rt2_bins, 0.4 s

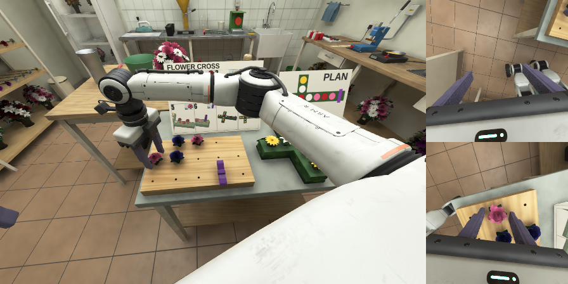R 507 16 27, 0 0 -100, 73 -69 0, 62. L 352 308 175, 0 0 -100, 0 -100 0, 128. Base. Head -26 46. Camera 142 -35 429, 62 -30 -73, -44 -90 0

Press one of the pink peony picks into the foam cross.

0 128 128 127 128 128 128 210 128 128 128 128 128 128 0 128 128 128 128 128
